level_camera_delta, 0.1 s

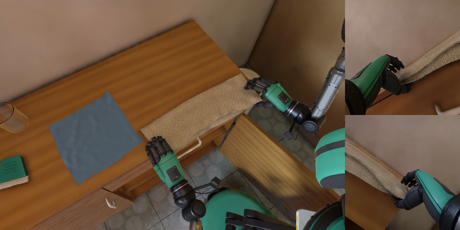R 293 711 427, -52 70 50, -49 -72 50, 55, tips 15 14 124, 21 83 125, 4 86 125, -12 84 122, -28 85 109. L -44 711 221, -42 57 71, 29 82 -49, 56, tips 15 -13 125, 21 -82 125, 4 -85 125, -13 -83 122, -27 -84 109. Camera 1518, -1 90 44, 100 1 0

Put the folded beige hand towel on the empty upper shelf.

R501498499500500500497t500500500i500497500m500495500r500497500l500497500 L502498496500500500488t500488499i500507500m500504500r500505500l500504500
